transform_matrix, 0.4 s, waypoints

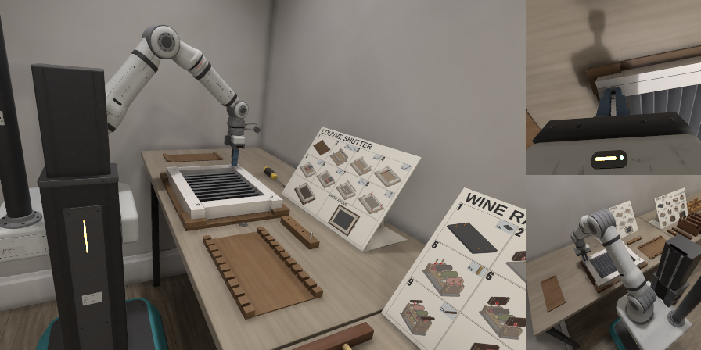R 166 -538 68, 0 0 -100, -99 11 0, 8. Base. Camera -984 -59 445, 83 -45 -32, -45 -89 9
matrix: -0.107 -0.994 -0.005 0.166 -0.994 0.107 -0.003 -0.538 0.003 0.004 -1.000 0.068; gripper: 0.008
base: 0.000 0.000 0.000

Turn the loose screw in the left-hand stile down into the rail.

matrix: -0.849 -0.529 0.003 0.166 -0.529 0.849 0.003 -0.539 -0.004 0.001 -1.000 0.068; gripper: 0.000
